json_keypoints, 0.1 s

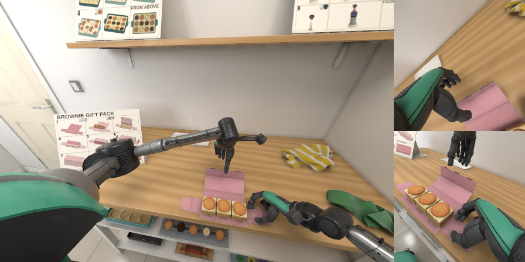R 414 -22 17, -21 40 -89, 80 60 8, 29, tips 17 25 124, 23 68 125, 7 70 124, -10 40 62, -22 40 56. L 505 128 119, -14 -3 -99, -94 -30 14, 74, tips 15 -2 124, 21 -91 125, 4 -91 125, -13 -92 122, -27 -93 108. Base. Head 28 30. Camera 97 42 535, 74 41 -53, 47 -88 -2
{"right": {"points": [440.0, -69.5, 124.4, 394.9, -36.6, 15.4, 433.8, -7.2, 19.2], "thumb": [16.7, 25.1, 123.6], "index": [23.5, 68.2, 125.3], "middle": [7.0, 69.7, 123.9], "ring": [-10.0, 40.3, 61.6], "little": [-21.6, 39.5, 55.8]}, "left": {"points": [521.9, 132.0, 237.9, 460.8, 113.8, 125.9, 549.2, 141.8, 112.4], "thumb": [15.0, -2.4, 124.2], "index": [21.3, -91.0, 125.5], "middle": [3.9, -91.2, 125.2], "ring": [-12.6, -91.6, 121.7], "little": [-27.4, -92.9, 107.5]}, "base": [0.0, 0.0, 0.000], "head": [0.488, 0.525]}

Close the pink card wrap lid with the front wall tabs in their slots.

{"right": {"points": [439.8, -69.9, 113.5, 394.6, -37.0, 4.7, 432.2, -8.9, 7.8], "thumb": [15.0, 27.1, 123.5], "index": [23.5, 68.6, 125.3], "middle": [6.6, 70.1, 125.3], "ring": [-10.1, 40.4, 62.1], "little": [-21.3, 39.2, 55.9]}, "left": {"points": [565.7, 146.0, 222.9, 489.4, 123.0, 121.8, 574.5, 150.0, 94.5], "thumb": [15.0, -2.6, 124.1], "middle": [3.8, -91.2, 125.0], "ring": [-12.6, -91.8, 121.7], "little": [-27.9, -92.6, 107.7]}, "head": [0.486, 0.524]}
